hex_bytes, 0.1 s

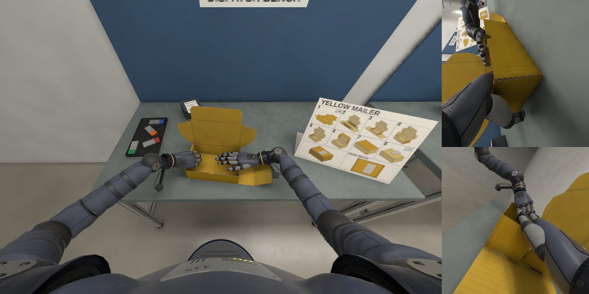R 60 636 354, -54 83 -10, -84 -53 11, 29, tips 54 104 74, 26 143 97, 4 153 102, -18 145 97, -40 122 87. L -149 621 408, 2 74 67, -100 -2 5, 33, tips 15 -23 124, 21 -72 126, 4 -71 125, -13 -72 121, -28 -74 109. Base. Head 0 52. Camera 646, 0 78 62, 100 0 0

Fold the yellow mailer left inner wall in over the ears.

800800800800800800B1180F7FE80A8008008008008008008008008007F88147E77AF7FE78683681C8169B78008008008008008008007EC8078008008007FF7EC800800800800800800
